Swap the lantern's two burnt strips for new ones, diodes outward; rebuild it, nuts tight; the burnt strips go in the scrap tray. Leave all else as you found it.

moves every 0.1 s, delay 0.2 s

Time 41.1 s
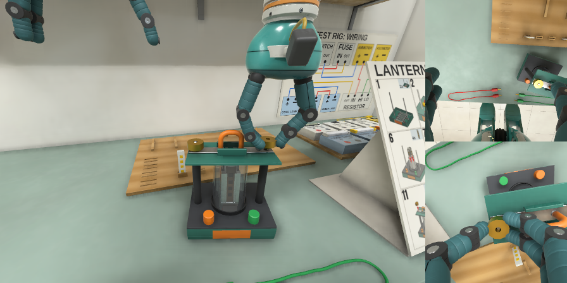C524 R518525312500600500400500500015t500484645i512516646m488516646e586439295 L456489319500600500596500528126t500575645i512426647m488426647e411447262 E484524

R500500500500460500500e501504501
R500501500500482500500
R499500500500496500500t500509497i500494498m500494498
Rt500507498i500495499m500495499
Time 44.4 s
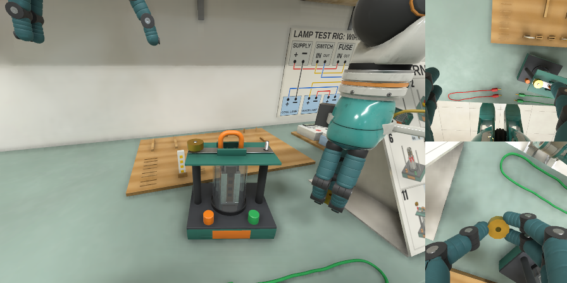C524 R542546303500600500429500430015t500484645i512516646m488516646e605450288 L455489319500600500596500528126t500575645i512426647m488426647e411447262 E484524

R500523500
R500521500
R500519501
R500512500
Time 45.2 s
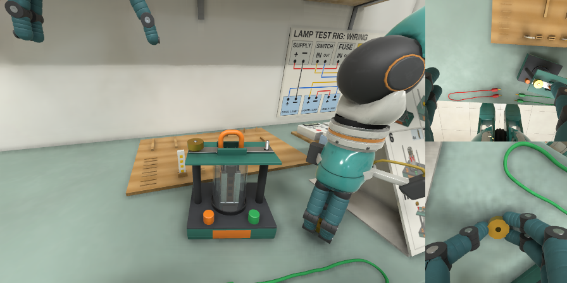C524 R542560303500600500429500430016t500483645i512516646m488517646e602458292 L455489319500600500596500528126t500575645i512426647m488426647e411447262 E484524

Rt500497500i500504500m500504500
Rt500496500i500505500m500505500
Rt500494500i500508500m500507500
Rt500494500i500506500m500504500
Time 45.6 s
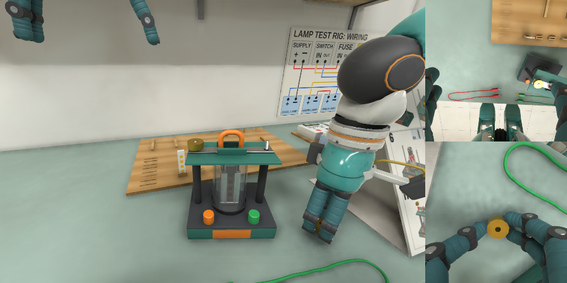C524 R542560303500600500429500430021t500481645i512519646m488519646e602458292 L455489319500600500596500528126t500575645i512426647m488426647e411447262 E484524

Rm500503500
Ri500501500
hold
hold
R501488500 L496500496
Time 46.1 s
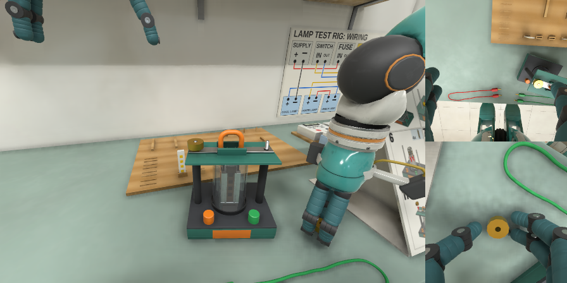C524 R542560303500600500429500430034t500474645i512525646m488525646e602457292 L456489319500600500596500528126t500575645i512426647m488426647e411447262 E484524

R500475500500501500500 L492500491
R499468500500505500500 L484499483
R498466502500509500500t500499500i500501500m500501500 L477499476
R496464504500515500500e503481492 L474499473
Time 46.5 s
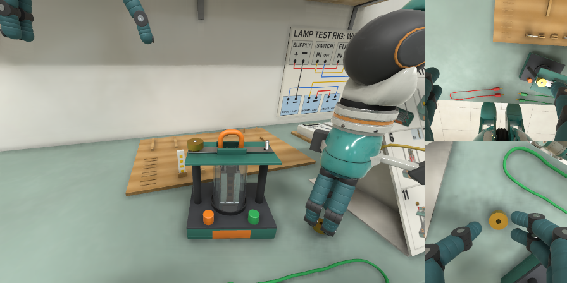C524 R542553303500600500428500431034t500474645i512525646m488525646e603455291 L453489317500600500596500528126t500575645i512426647m488426647e408447260 E484524

R493462506500523500500e499481494 L475499475
R492461509500534499500e498482495 L481500481
R490462511499542500500e495484497 L488500488
R487467511499545500500e491486501 L495500495
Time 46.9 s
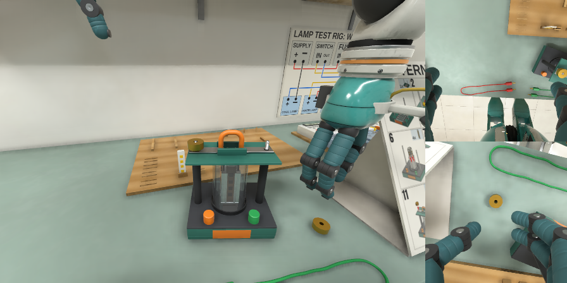C524 R540537305500600500411500454035t500473645i512526647m488526646e605447287 L443489306500600501596500528126t500575645i512426647m488426647e396447252 E484524

R485473510500545500500e487488504
R481477509500545500500e484488506
R478480507500545500500e481488507
R474486505500546500500e477489509
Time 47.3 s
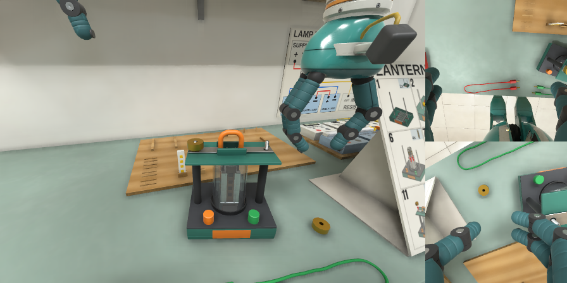C524 R534523310500600500402500519035t500473645i512526647m488526646e602441287 L441489304500600500596500528126t500575645i512426647m488426647e392448249 E484524

R471488504500545500500e474489509
R469493502500544500500e471491510
R470495501500542500500e471492509
R475497501500533500500
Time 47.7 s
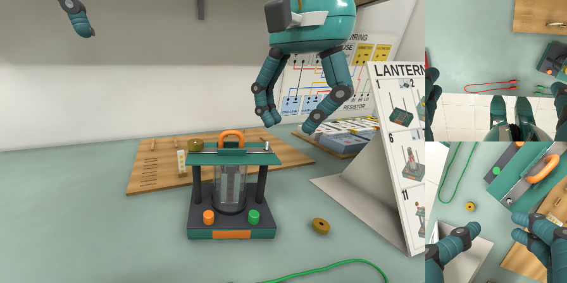C524 R523517312500600500435500576036t500473645i512526647m488526646e592436291 L441489304500600500596500528126t500575645i512426647m488426647e393448249 E484524

R482498500500523500500
R483499500501521501500
R480500500501524501500
R473500500500533500500e472494504
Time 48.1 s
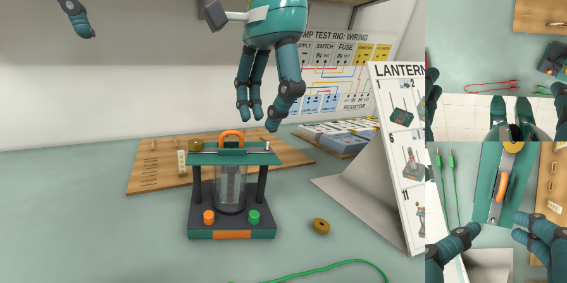C524 R513516312501600500475500597036t500473645i512526647m488526646e582433294 L441489304500600500596500528126t500575645i512426647m488426647e393448249 E484524

R466500500500541500500e464492504
R463500499500544500500e461492502
R464502499500543500500e462495501
R472502499501535500500e471496499
